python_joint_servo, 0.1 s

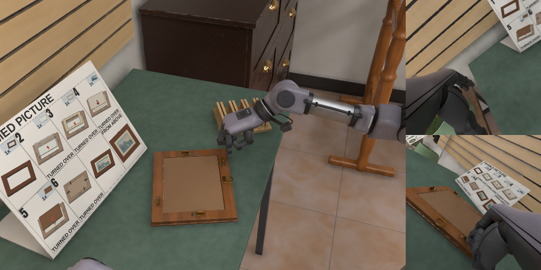R joints -5 13 104 40 -53 -34, 479 -257 895, 23 13 -97, 84 48 26, 0, tips 21 44 80, 20 46 124, 5 43 75, -11 40 66, -27 38 60. L joints 22 23 85 23 -70 -2, 592 425 989, 0 0 -100, -100 0 0, 96, tips 15 12 123, 26 -105 124, 5 -106 125, -16 -106 122, -40 -102 103. Torso joints 582. Camera 247 604 1667, 26 -74 -62, -94 -33 -1
right.servo_j([-0.094, 0.227, 1.816, 0.693, -0.916, -0.600])
right.gripper.move(0.000)
right.move_thumb(0.021, 0.044, 0.080)
right.move_index(0.020, 0.046, 0.124)
right.move_middle(0.005, 0.043, 0.075)
right.move_ring(-0.011, 0.040, 0.066)
right.move_little(-0.027, 0.038, 0.060)
left.servo_j([0.384, 0.393, 1.480, 0.404, -1.225, -0.037])
left.gripper.move(0.096)
left.move_thumb(0.015, 0.012, 0.123)
left.move_index(0.026, -0.105, 0.124)
left.move_middle(0.005, -0.106, 0.125)
left.move_ring(-0.016, -0.106, 0.122)
left.move_little(-0.040, -0.102, 0.103)
torso.move(0.582)

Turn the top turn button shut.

right.servo_j([-0.094, 0.223, 1.791, 0.699, -0.901, -0.619])
right.move_index(0.020, 0.047, 0.125)
right.move_middle(0.005, 0.044, 0.075)
